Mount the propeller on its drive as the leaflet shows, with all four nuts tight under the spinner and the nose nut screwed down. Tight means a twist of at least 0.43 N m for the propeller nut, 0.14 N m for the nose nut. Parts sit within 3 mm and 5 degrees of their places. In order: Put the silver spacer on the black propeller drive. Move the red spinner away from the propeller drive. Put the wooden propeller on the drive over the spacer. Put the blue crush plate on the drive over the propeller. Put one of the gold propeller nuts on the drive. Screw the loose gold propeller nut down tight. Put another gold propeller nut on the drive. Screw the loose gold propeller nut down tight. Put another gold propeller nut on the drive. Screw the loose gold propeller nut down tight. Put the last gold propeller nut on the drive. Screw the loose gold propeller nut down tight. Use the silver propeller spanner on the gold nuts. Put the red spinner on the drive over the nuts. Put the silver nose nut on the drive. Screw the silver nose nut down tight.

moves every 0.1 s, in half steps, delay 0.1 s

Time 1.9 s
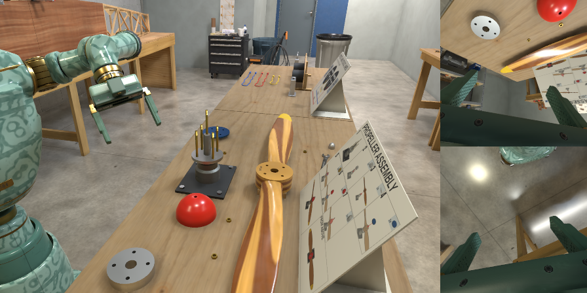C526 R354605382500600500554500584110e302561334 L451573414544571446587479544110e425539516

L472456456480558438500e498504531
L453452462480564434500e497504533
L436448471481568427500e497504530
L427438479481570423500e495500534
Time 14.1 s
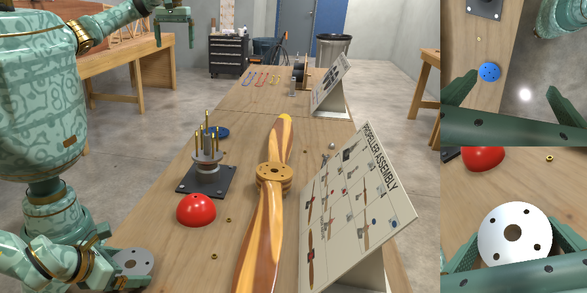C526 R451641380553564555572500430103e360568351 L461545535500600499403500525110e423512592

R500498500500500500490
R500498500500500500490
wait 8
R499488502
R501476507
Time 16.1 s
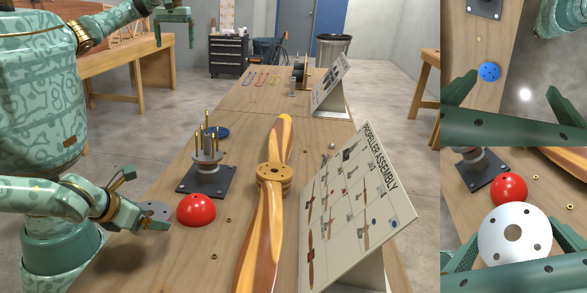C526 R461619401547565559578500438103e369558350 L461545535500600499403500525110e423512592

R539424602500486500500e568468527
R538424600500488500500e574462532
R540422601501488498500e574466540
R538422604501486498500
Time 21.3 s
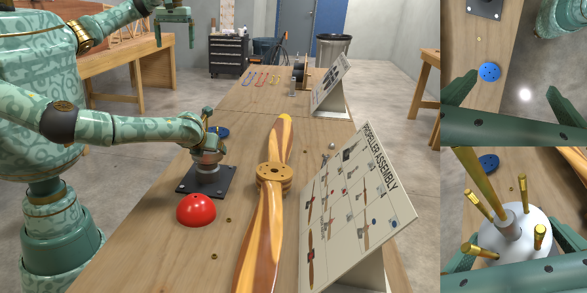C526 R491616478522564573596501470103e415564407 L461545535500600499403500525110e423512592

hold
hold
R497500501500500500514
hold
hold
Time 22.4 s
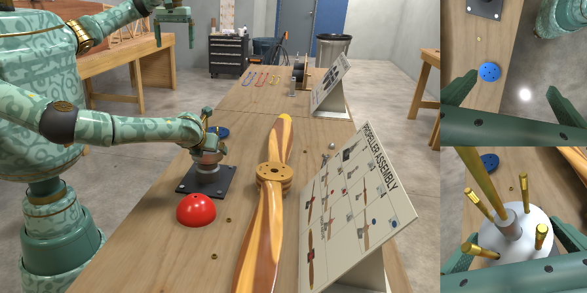C526 R491616477523564573596500470110e415564406 L461545535500600499403500525110e423512592

R484476452
R479464440
R480448438
R484430447
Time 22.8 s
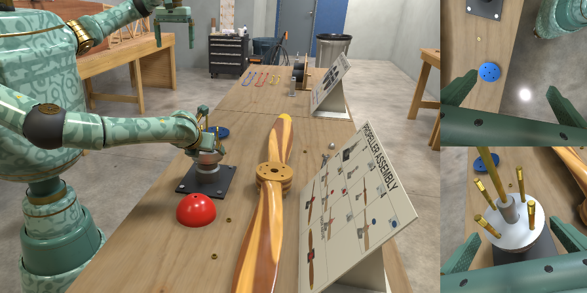C526 R488612469523564573595500470110e413562395 L461545535500600499403500525110e423512592

R488416464
R494406478
R497406489
R498422496
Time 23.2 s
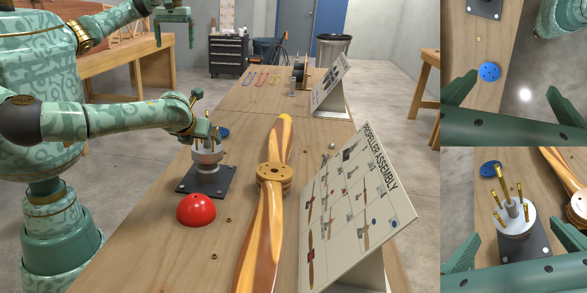C526 R485595460523564573595500470110e410553384 L461545535500600499403500525110e423512592

R498444499
R499468502
R500484500
hold
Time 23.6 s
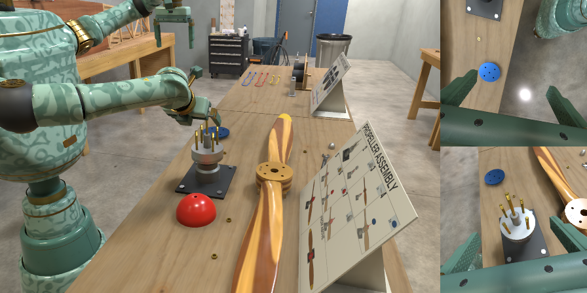C526 R485583460523564573595500470110e411546382 L461545535500600499403500525110e423512592

hold
hold
B501500500
B504500500
B508500500
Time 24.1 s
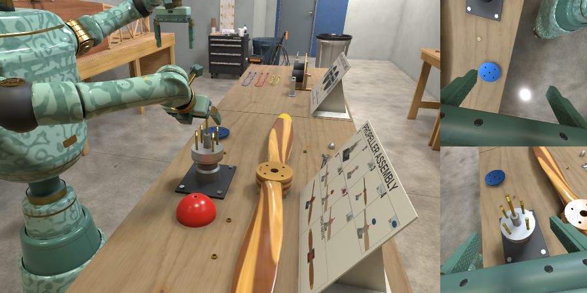C526 R485583460523564573596500470110e411546382 L461545535500600499403501525110e423512592

B511500500
B515500500
B519500501
B522500501
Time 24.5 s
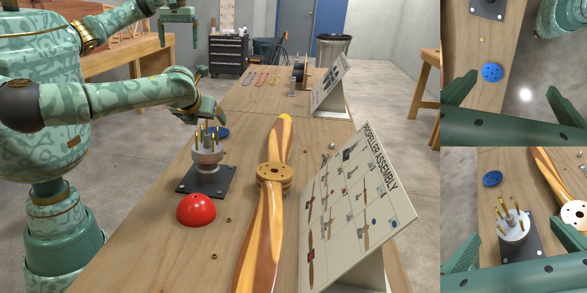C526 R490583458523564573596500470110e415546381 L466545534500600499403501525110e427512591

B524499500
B525499500
B526500500
B527500500
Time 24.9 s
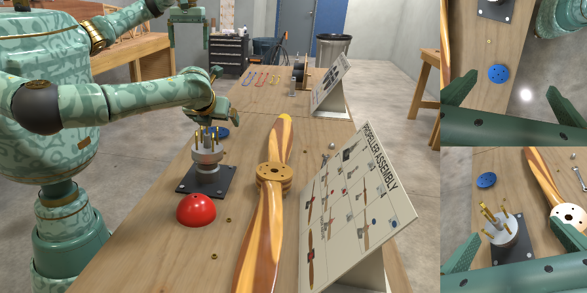C526 R499583456523564573596500471110e424546379 L475545532500600499403500525110e436512589

B526499500
B525499501
B523500501
B521500500
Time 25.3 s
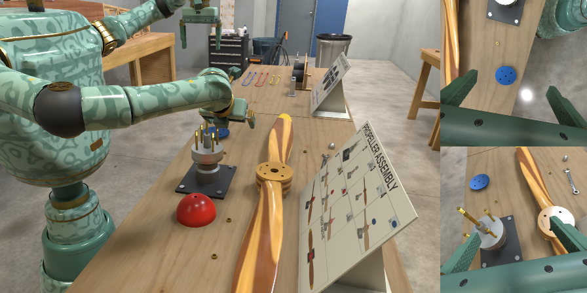C526 R510583453522564573596500471110e435546376 L485545529500600499403500525110e446512586

B518500500
B514500500
B511500500
B507500500
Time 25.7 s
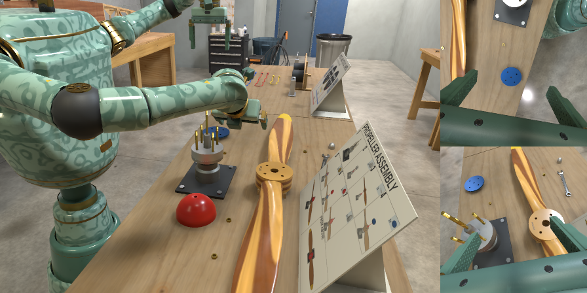C526 R517583452522564573596500471110e442546374 L493545527500600499403500524110e454512584

hold
hold
hold
hold
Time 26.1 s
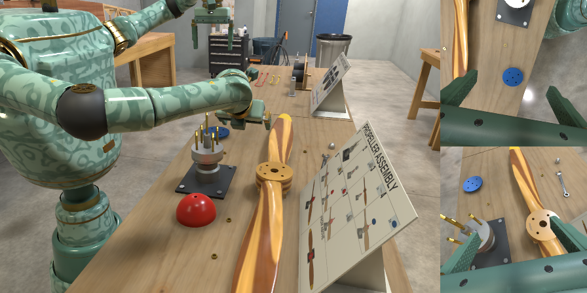C526 R519583451522564573596500471110e444546374 L494545527500600499403500524110e455512584

hold
R496506495500508509490 L496506486500508500483
R488514489500516521500 L492516473498518499500
R481528478497530537500 L488526447498532499500
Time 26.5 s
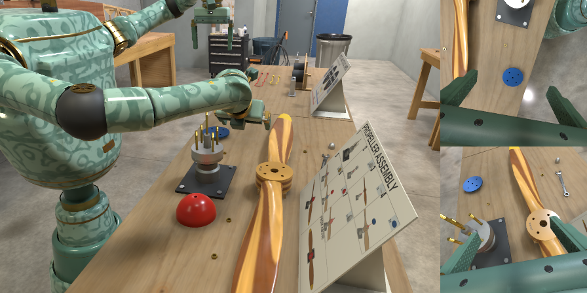C526 R518583451522565573595502469110e444546374 L494545526500600499404501526107e456512584

R474540469496542553500 L487536426497546498500
R469552462496556564500 L483546403495558497500
R463560456494568572500 L479552387495568497500
R459562454489574572500 L477554382496570495500
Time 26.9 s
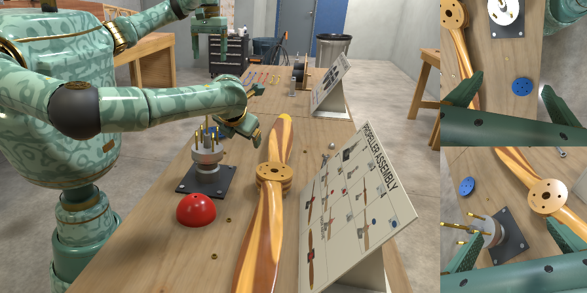C526 R513591445518573566576532443100e442544371 L492552512501600497416502554093e462513577

R458560453488578569500 L479554383494572494500
R457560450486582566500 L480556385494572494500
R455560449484584565500 L478558384494572494500
R456558452483586559500 L478558384495570493500
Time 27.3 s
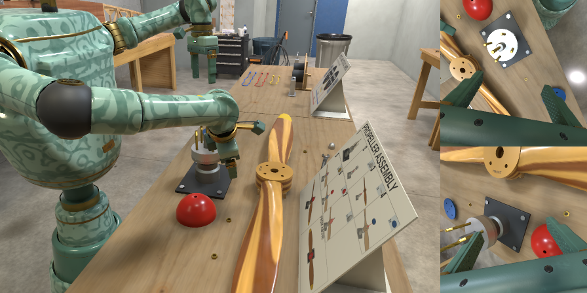C526 R505604435511585551513550414100e440542367 L487564488502600494453506588093e473516562

R456558452480588555500 L479560383494570490500
R456558452479588550500 L477560386494572490500
R458560453476590546500 L477564390496572491500
R462554458477582537500 L482570402496570491500
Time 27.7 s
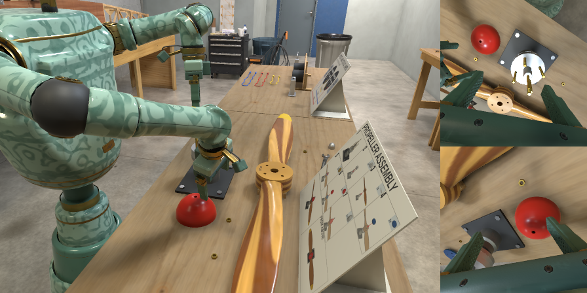C526 R496617425502594535442530424100e439541366 L483577464504599490503510599093e481520541

R467544465478572531500 L484578415495572488500
R475532475484552521500 L489590439496572486500
R484522484488534514500 L492606461496572486500
R493510492494516506500 L497618480496570486500
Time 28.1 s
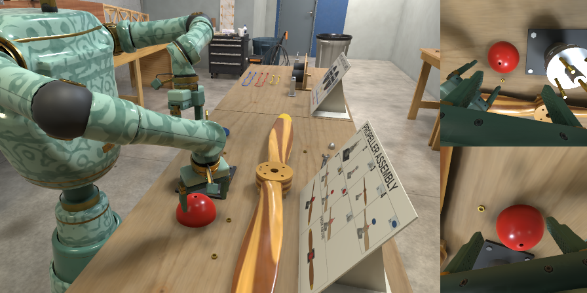C526 R489627418495597522408504461100e440542366 L479593446505599486552509585093e483528525

L499628493496570486500
L501616498498562487500
L500600500498554487500
R497498501 L500572500499538490500
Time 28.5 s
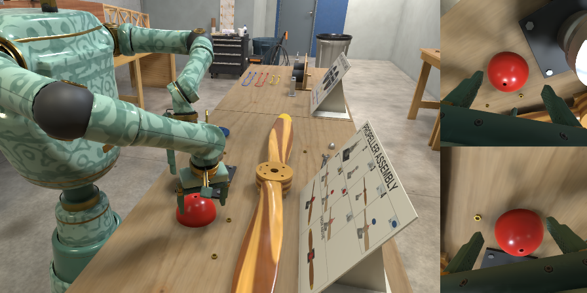C526 R489628416494598520405500468100e440542366 L479617443505598482586505551093e483540521

L499546502499524493500
L499520502500512496500
L500506500499506497500
hold
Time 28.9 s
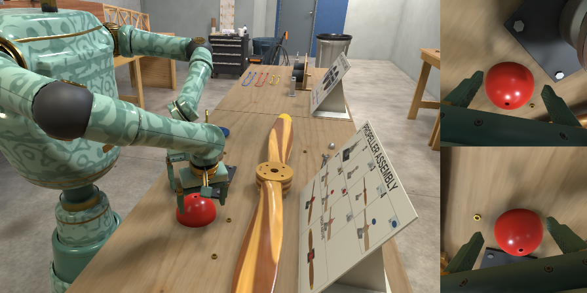C526 R488628417494598520405500468100e440542366 L479629443506598481595500532093e483545520

hold
hold
hold
R499510502 L500510500
R496522502 L501522498
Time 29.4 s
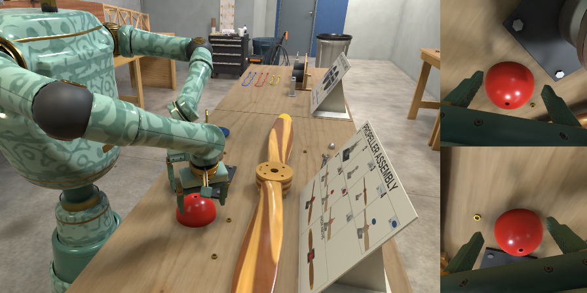C526 R488628417494598520405500468100e440542366 L479629443507598480595500532093e483545520

R494540506e505518512 L500538496e496532495
R494550506 L500548496
R494554506 L500550496
R494548503 L502544497
